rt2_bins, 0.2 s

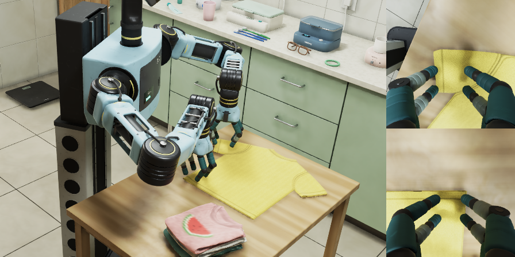R 304 -108 831, 0 0 -100, -89 45 0, 31, tips 19 -23 131, 19 24 131, -19 24 131, -19 -24 131. L 344 113 832, 0 0 -100, 100 9 0, 40, tips 19 29 131, 19 -28 131, -19 -28 131, -19 28 131. Base. Camera 604 -1472 1766, -20 85 -49, 96 26 7

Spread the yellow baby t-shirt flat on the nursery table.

0 128 128 123 128 128 128 183 128 128 128 128 128 128 128 128 128 128 128 128 128 128 124 128 128 128 163 128 128 128 128 128 128 128 128 128 128 128 128 128 128 128
